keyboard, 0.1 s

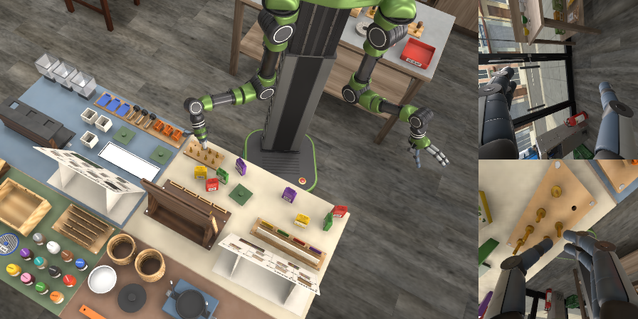R -39 1731 1052, 13 99 4, -28 0 96, 16, tips 0 -17 145, 12 16 147, -12 16 147. L 975 1542 880, 55 50 -67, -31 87 38, 126, tips 0 75 145, 12 -74 147, -12 -74 147. Base. Camera 2602, 7 87 49, 100 -8 0

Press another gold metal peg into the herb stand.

R> f5
